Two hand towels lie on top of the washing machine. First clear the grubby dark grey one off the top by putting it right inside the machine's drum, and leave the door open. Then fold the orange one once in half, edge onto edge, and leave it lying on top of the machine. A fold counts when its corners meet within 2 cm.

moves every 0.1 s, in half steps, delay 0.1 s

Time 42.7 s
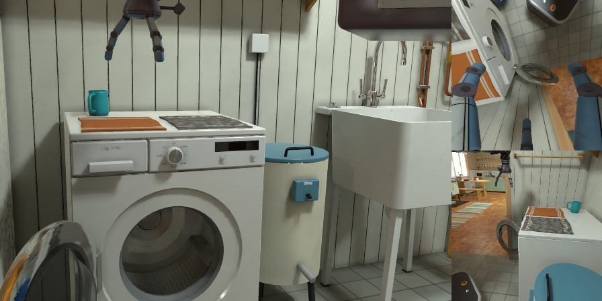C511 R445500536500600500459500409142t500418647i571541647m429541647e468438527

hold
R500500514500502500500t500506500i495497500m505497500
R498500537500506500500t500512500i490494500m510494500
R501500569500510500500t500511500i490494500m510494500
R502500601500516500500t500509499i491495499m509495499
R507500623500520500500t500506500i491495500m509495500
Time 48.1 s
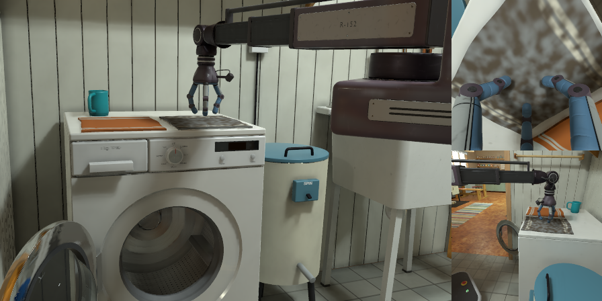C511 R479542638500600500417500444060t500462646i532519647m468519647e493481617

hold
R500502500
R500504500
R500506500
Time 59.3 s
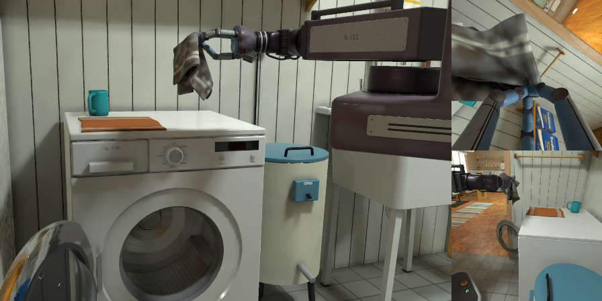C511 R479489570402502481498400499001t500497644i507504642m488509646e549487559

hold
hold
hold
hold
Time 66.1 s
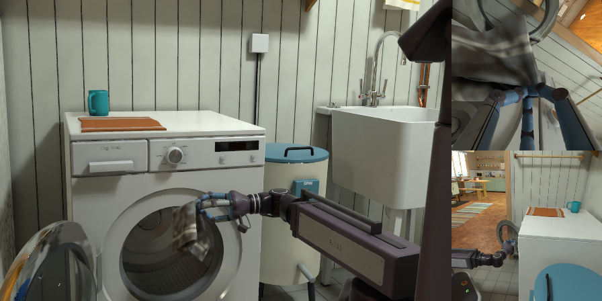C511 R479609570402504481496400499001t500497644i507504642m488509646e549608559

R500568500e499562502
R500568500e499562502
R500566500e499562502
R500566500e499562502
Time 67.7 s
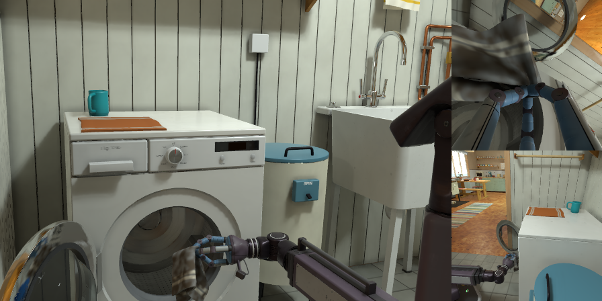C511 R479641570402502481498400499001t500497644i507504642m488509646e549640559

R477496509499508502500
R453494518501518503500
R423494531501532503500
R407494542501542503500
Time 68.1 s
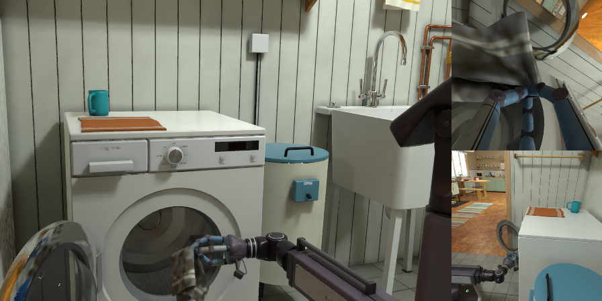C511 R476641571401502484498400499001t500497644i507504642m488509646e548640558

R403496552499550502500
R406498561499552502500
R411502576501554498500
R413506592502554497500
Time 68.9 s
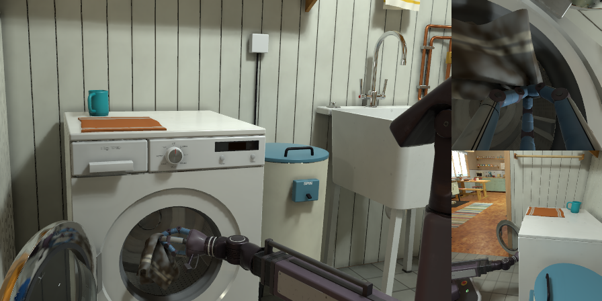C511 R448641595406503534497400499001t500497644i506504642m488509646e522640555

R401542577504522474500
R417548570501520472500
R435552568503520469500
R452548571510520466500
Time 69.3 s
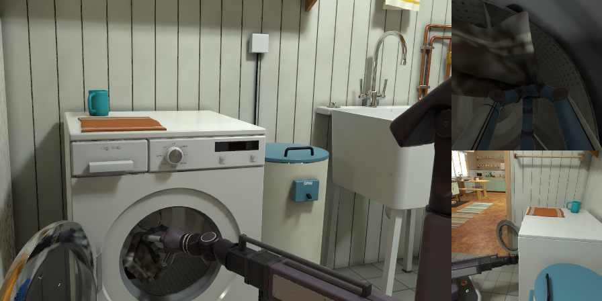C511 R433647608413512547485401497001t500497644i506504642m488509646e504640561

R464544574518518461500
R476542570524512458500
R486544560522508455500
R498556548517502451500
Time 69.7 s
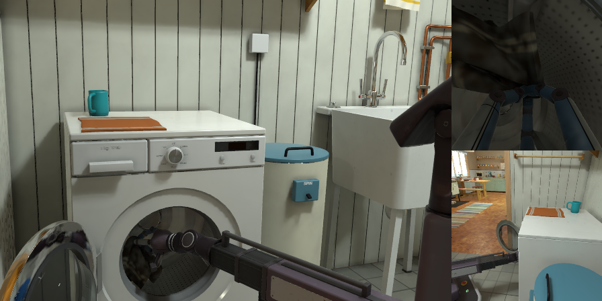C511 R426656621422526557463407491001t500497644i506504642m488509646e491640569

R507566538509502449500
R521574530501502446500
R532578525496504447500
R541578521493504448500
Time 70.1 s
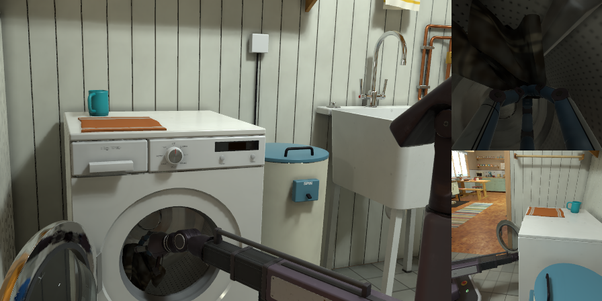C511 R427666627432542560440421487001t500497644i506504642m488508646e487640573

R550574522491506447500
R558570520491508447500
R561562520492510450500
R557550518492510457500
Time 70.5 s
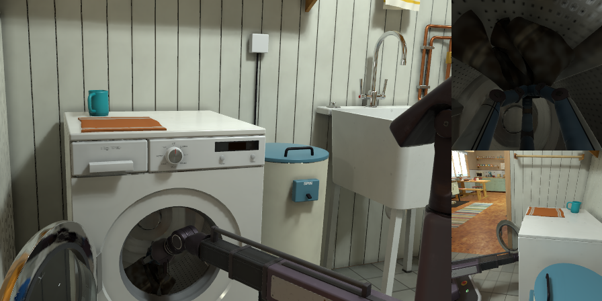C511 R434676630446560559422438492001t500497644i506504642m488508646e485640576

R546536513493508467500
R531522508
R515512502498502489500
hold
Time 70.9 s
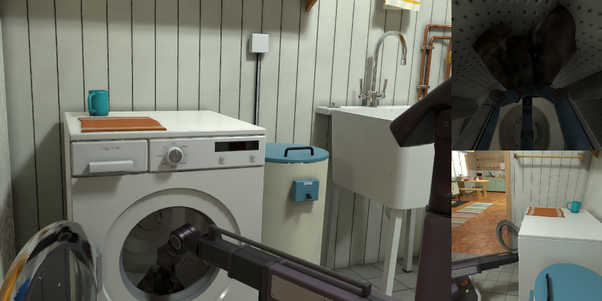C511 R442683632462571559411454497001t500497644i506504642m488508646e484640578

hold
hold
hold
hold
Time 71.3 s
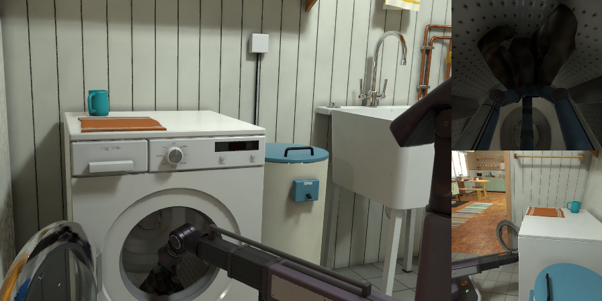C511 R443684632463572559410456498001t500497645i506504642m488508646e484640578

hold
hold
Rt500512491i486492490m522486484
Rt500494498i501501499m506495494
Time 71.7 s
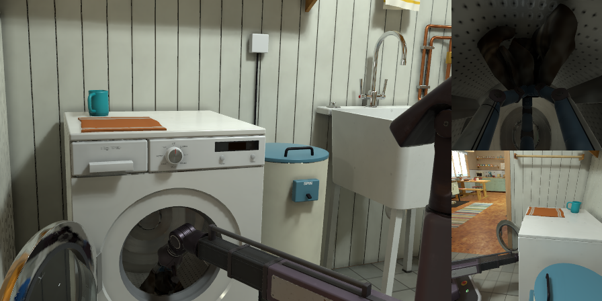C511 R443684632463572559410456498001t500497645i506504642m488508646e484640578

Rt500484501i515509504m491504500
Rt500478502i518512505m488507501
R498498499t500478503i519513505m486508502
R492494497501498506500t500489501i509506502m492505501
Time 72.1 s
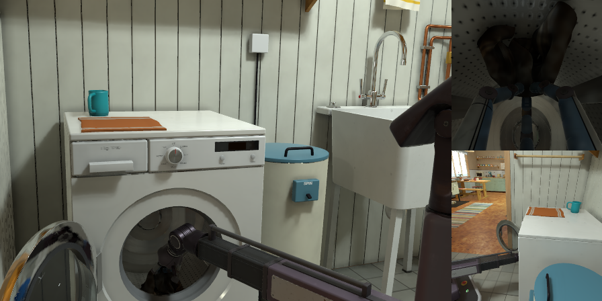C511 R443684632463572559410456498022t500482645i517509645m482510646e484640578

R482488495502498511500i502501500m498501500
R469480492503496521500t500501500
R459470490503494528500
R449458487507492538500
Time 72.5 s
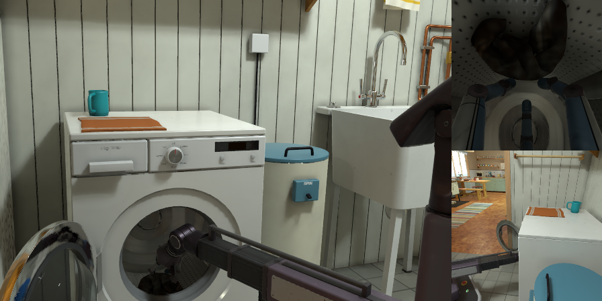C511 R441683632460570559412452496042t500471646i525515646m475514647e484640578

R446446484508492543500
R446436480510492547500
R452430479509494549500
R459424479508496550500
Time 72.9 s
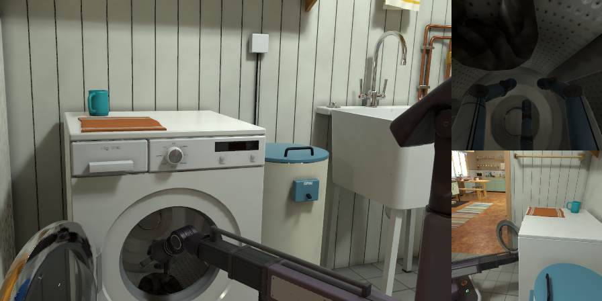C511 R431674629442555559426433490041t500472646i525514646m476514647e485640574

R468422480507496552500
R479424477503498552500
R489428472498500551500
R500440460489500547500
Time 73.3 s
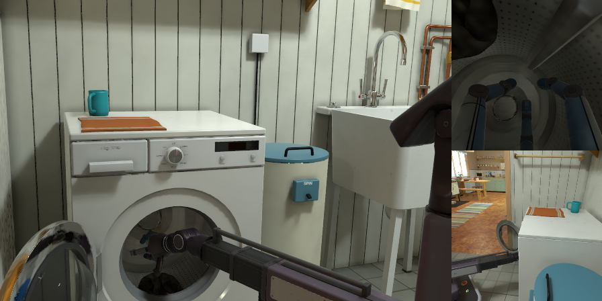C511 R426662625428536560447416487041t500472646i525514646m476514647e489640571

R509452449481496545500
R518460438478490543500
R525460431478486538500
R541454429486482536500
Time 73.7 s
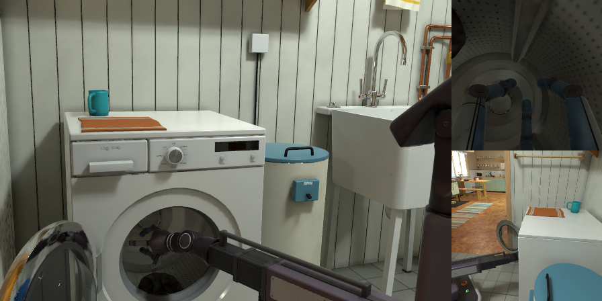C511 R426655619421524556467406494041t500472646i525514646m476514647e493640567

R553446432494482536500
R571442434498482532500
R587448430498482529500
R599458423497478524500
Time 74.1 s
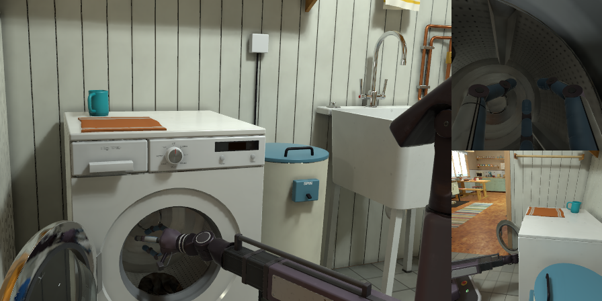C511 R433647608413512548485401498041t500472646i525514646m476514647e505640561

R600470410495470518500
R595480399494462513500
R588486395496454510500
R585490400497450505500
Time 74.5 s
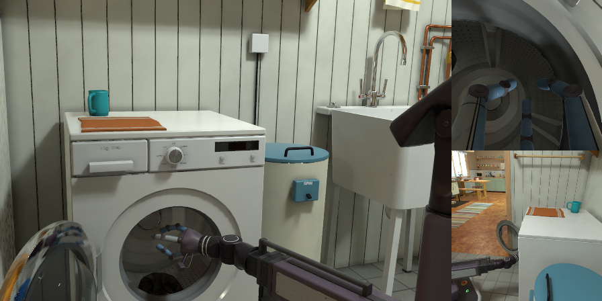C511 R448641594406503535497400499041t500472646i525514646m476514647e522640554

R584494413498448503500
R586498429499448502500
R591502439500448500500
R594504449501450498500
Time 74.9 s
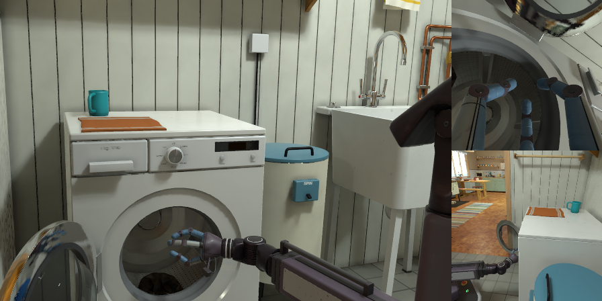C511 R462640579400500509499400500041t500472646i525514646m476514647e537640553

R591506458499456497500
R574508469500466496500
R547506482
hold
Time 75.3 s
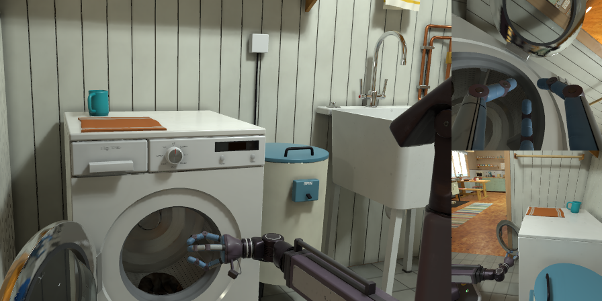C511 R477641570401501484499400499041t500472646i525514646m476514647e549640558

hold
hold
hold
hold
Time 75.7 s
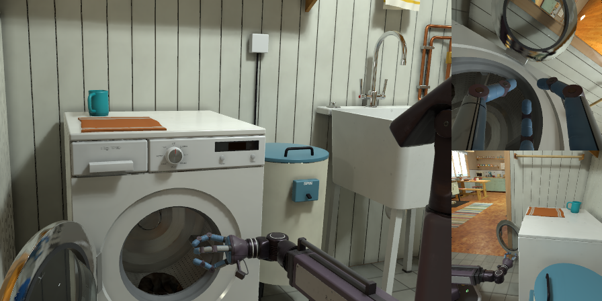C511 R479641570402502481498400499041t500472646i525514646m476514647e549640559

R500496500
R500488500e501488503
R500478500e501480503
R500470500e501470503
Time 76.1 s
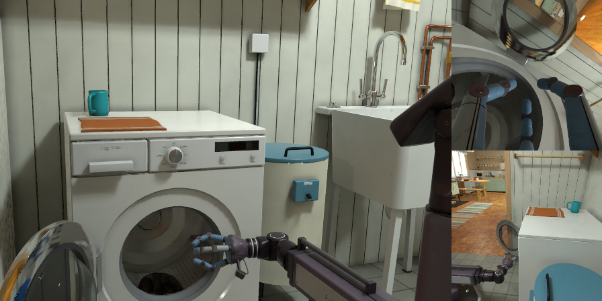C511 R479640570402502481498400499041t500472646i525514646m476514647e549638559

R500462500e501462503
R500452500e499454502
R500444500e499446502
R500436500e499440502
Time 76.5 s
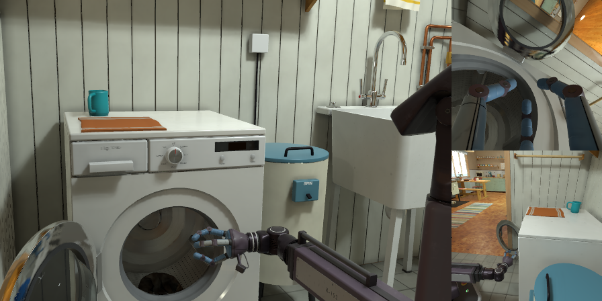C511 R479634570402502481498400499041t500472646i525514646m476514647e549632559

R500428500e499438502
R500424500e499438502
R500424500e499438502
R500428500e499438502
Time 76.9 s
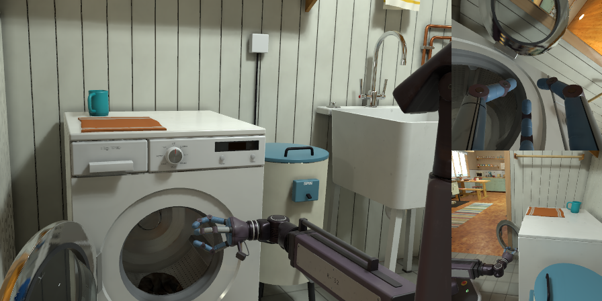C511 R479624570402501481499400499041t500472646i525514646m476514647e549622559

R500432500e499438502
R500430500e499438502
R500432500e499438502
R500432500e499438502
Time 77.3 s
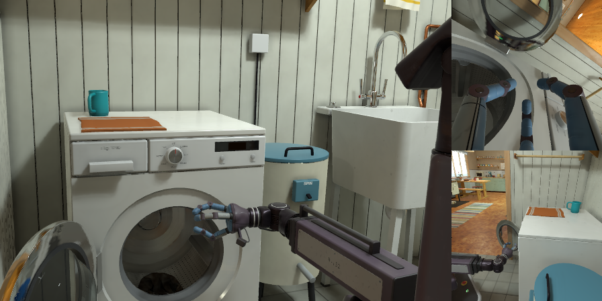C511 R479613570402501481499400499041t500472646i525514646m476514647e549612559

R500432500e499438502
R500432500e499438502
R500430500e499438502
R500430500e499438502
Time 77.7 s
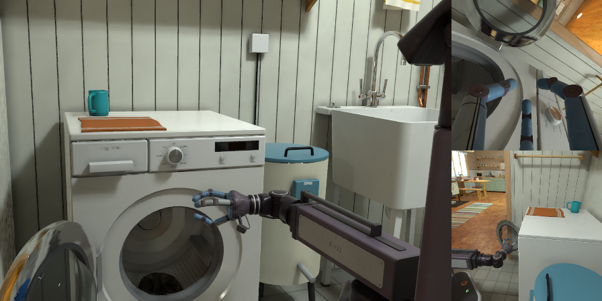C511 R479603570402501481499400499041t500472646i525514646m476514647e549602559

R500430500e499438502
R500434500e499438502
R500432500e499438502
R500432500e499438502
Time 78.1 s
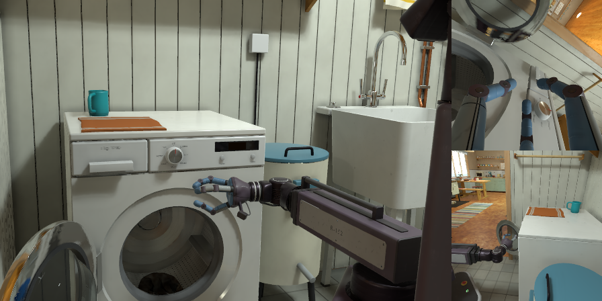C511 R479595570402501481500400499041t500472646i525514646m476514647e549594559

R500430500e499438502
R500430500e499438502
R500430500e499438502
R500430500e499438502
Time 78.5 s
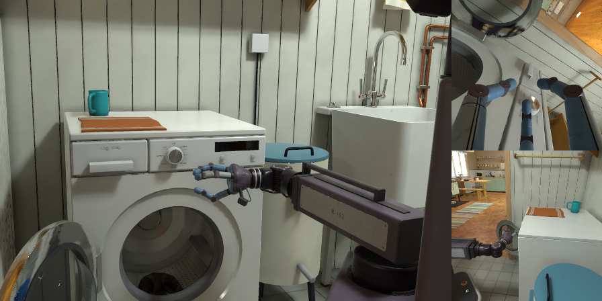C511 R479585570402501481500400499041t500472646i525514646m476514647e549584559

R500432500e499438502
R500432500e499438502
R500434500e499438502
R500432500e499438502
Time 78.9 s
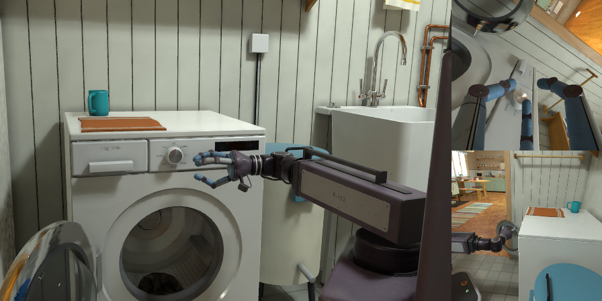C511 R479573570402501481500400499041t500472646i525514646m476514647e549572559

R500430500e499438502
R500430500e499438502
R500432500e499438502
R500432500e499438502
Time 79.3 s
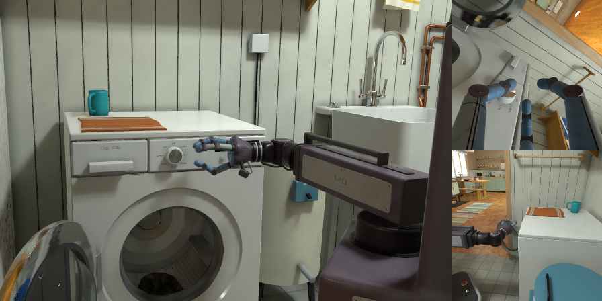C511 R479563570402500481500400499041t500472646i525514646m476514647e549562559

R500434500e499438502
R500432500e499438502
R500432500e499438502
R500436500e499438502
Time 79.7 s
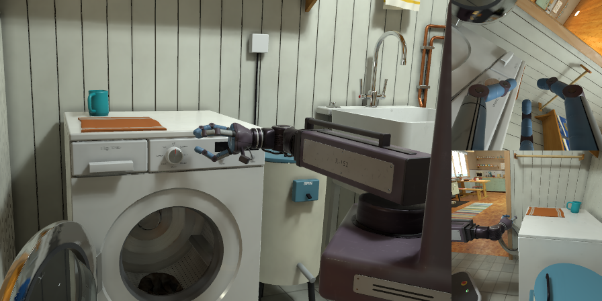C511 R479555570402501481499400499041t500472646i525514646m476514647e549554559

R500440500e499438502
R500448500e499442502
R500458500e499454502
R499468502e499466502
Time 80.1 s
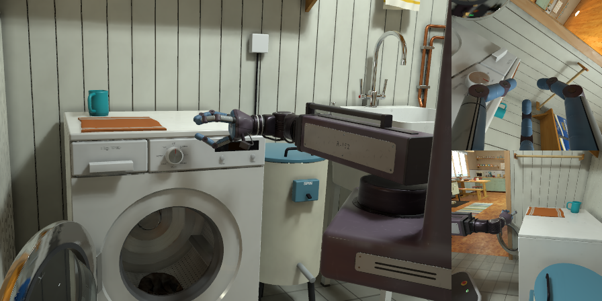C511 R479545570402502481498400499041t500472646i525514646m476514647e549544559

R499480502
hold
hold
hold
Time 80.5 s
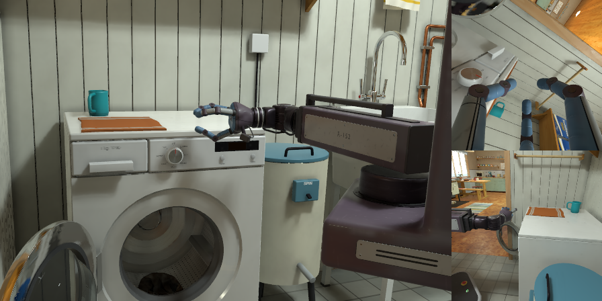C511 R479541570402502481498400499041t500472646i525514646m476514647e549540559

R500498500
R500490500e500490500
R500478500e500478500
R500460500e500460500
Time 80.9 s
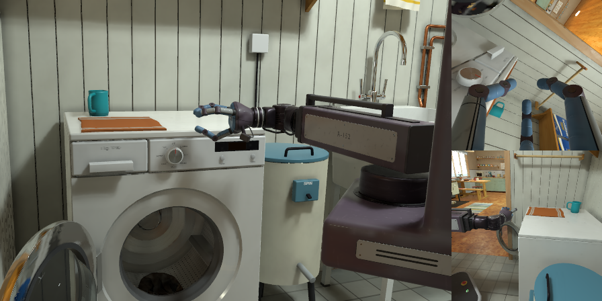C511 R479541570402502481498400499041t500472646i525514646m476514647e549539559

R500444500e500448500
R500430500e500440500
R500424500e500438500
R500424500e500438500
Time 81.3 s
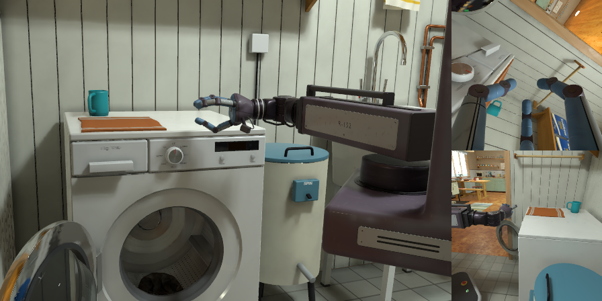C511 R479533570402502481498400499041t500472646i525514646m476514647e549530559

R500428500e500438500
R500430500e499438502
R500432500e499438502
R500432500e499438502
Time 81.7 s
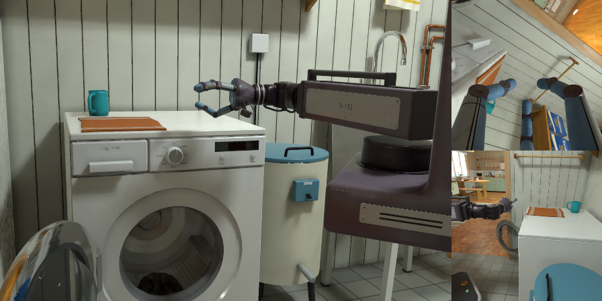C511 R479522570402501481500400499041t500472646i525514646m476514647e549520559

R500432500e499438502
R500436500e499438502
R500446500e499438502
R500462500e499456502
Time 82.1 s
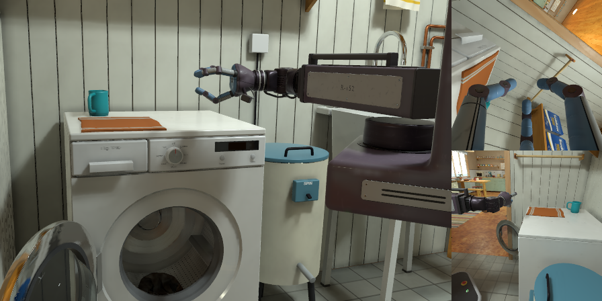C511 R479512570402501481499400499041t500472646i525514646m476514647e549510559

hold
hold
hold
hold
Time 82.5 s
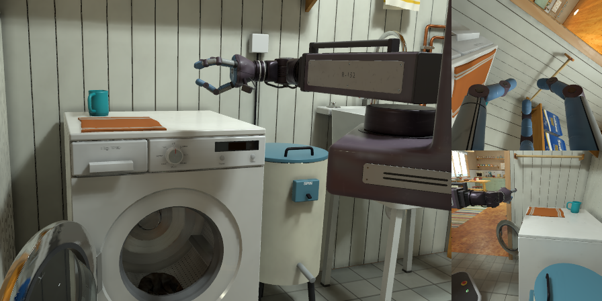C511 R479509570402503481498400499041t500472646i525514646m476514647e549507559

R486506500493500496500
R467516503488500490500
R442528506479502482500
R424538508470504476500
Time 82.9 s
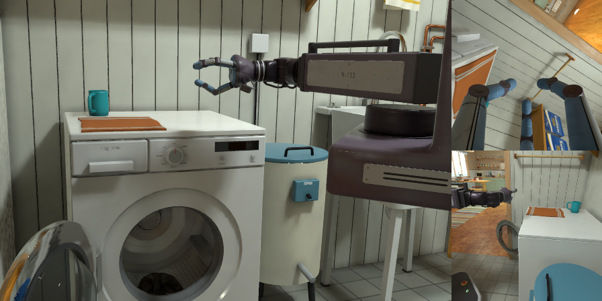C511 R476510570402504481495400502041t500472646i525514646m476514647e546507560

R412546508466506471500
R405548508464508470500
R400550508466510469500
R399550506466510469500
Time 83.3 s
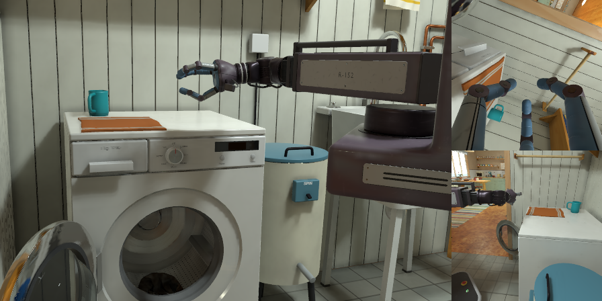C511 R463517571403516482481404520041t500472646i525514646m476514647e533507561

R397548505464512470500
R395548504464514470500
R390546506464516470500
R385546505464518470500
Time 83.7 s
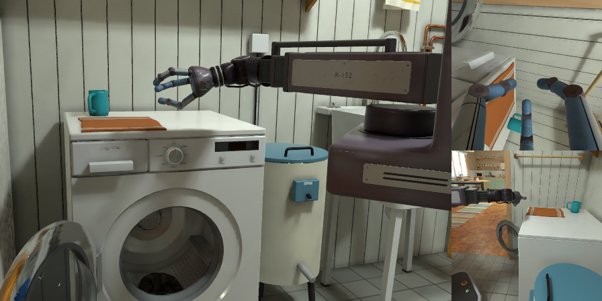C511 R449523572405527484469412537041t500472646i525514646m476514647e522507562

R381544505466518471500
R378542505466520471500
R375542503468522472500
R375544503468524472500
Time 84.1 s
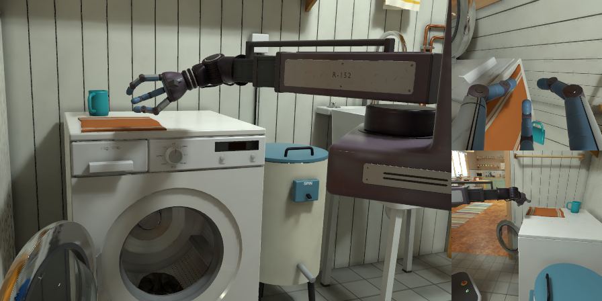C511 R428532573409540487460429558041t500472646i525514646m476514647e499507564

R374544500471526472500
R377546502473526471500
R394540503478524474500
R412534503482520479500
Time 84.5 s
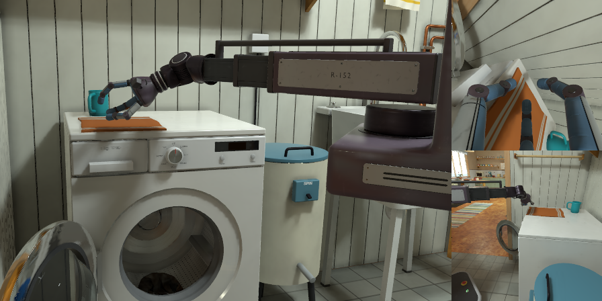C511 R409539574415552491459446573041t500472646i525514646m476514647e478507563

R444522502490514486500
hold
hold
hold
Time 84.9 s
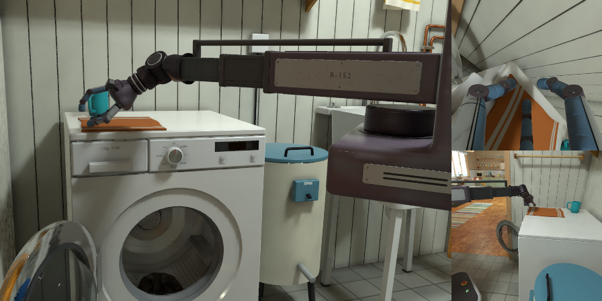C511 R400543574419558494461453579041t500472646i525514646m476514647e470507563

hold
Rt500487500i493496501m508496500
Rt500478502m506496501
Rt500478501i494496501m506496501
